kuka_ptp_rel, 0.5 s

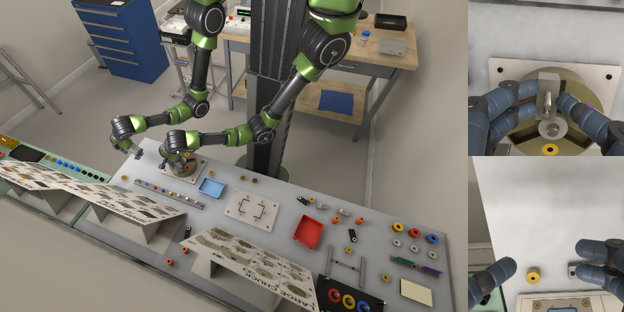R joints 19 13 98 -34 -89 -126, 521 -441 949, -1 0 -100, -17 98 0, 50, tips 0 -34 131, 12 33 132, -12 33 132. L joints -44 23 82 25 -74 140, 467 -209 939, 0 1 -100, 11 -99 -1, 15, tips 0 17 145, 12 -14 146, -12 -14 146. Torso joints 700. Base. Camera 798 337 1808, -48 -32 -81, -50 86 -4

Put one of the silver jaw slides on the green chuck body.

R: GRIP(50.3)
L: PTP_REL {A1 -0.51, A2 0.15, A3 -0.37, A4 -0.02, A5 0.74, A6 0.57}
L: GRIP(0.4)
